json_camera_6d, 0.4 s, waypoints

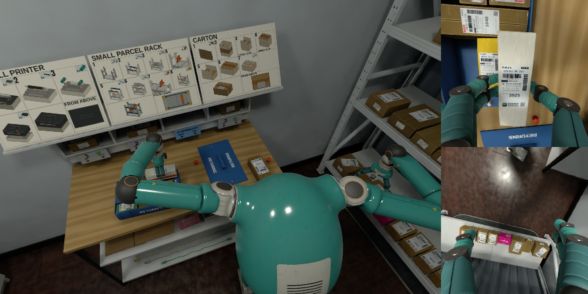R 749 182 1168, 3 67 74, -59 -58 56, 126, tips 0 -75 146, 12 74 147, -12 74 147. L -305 123 1209, -5 64 76, -23 -75 62, 43, tips 0 30 145, 12 -30 147, -12 -30 146. Base. Camera 1084, -3 -67 -74
{"right": {"position": [0.749, 0.182, 1.168], "rotation": [-0.805, 0.459, -0.378, -0.593, -0.583, 0.555], "gripper": 0.126, "thumb": [0.000, -0.075, 0.146], "index": [0.012, 0.074, 0.147], "middle": [-0.012, 0.074, 0.147]}, "left": {"position": [-0.305, 0.123, 1.209], "rotation": [-0.972, 0.139, -0.187, -0.227, -0.752, 0.618], "gripper": 0.043, "thumb": [0.000, 0.030, 0.145], "index": [0.012, -0.030, 0.147], "middle": [-0.012, -0.030, 0.146]}, "base": [0.000, 0.000, 0.000]}

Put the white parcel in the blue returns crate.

{"right": {"position": [0.749, 0.182, 1.168], "rotation": [-0.804, 0.459, -0.378, -0.593, -0.583, 0.555], "gripper": 0.126, "thumb": [0.000, -0.075, 0.146], "index": [0.012, 0.074, 0.147], "middle": [-0.012, 0.074, 0.147]}, "left": {"position": [-0.304, 0.127, 1.214], "rotation": [-0.972, 0.139, -0.187, -0.227, -0.752, 0.619], "gripper": 0.028, "thumb": [0.000, 0.002, 0.135], "index": [0.012, -0.007, 0.140], "middle": [-0.012, -0.007, 0.140]}, "base": [0.000, 0.000, 0.000]}
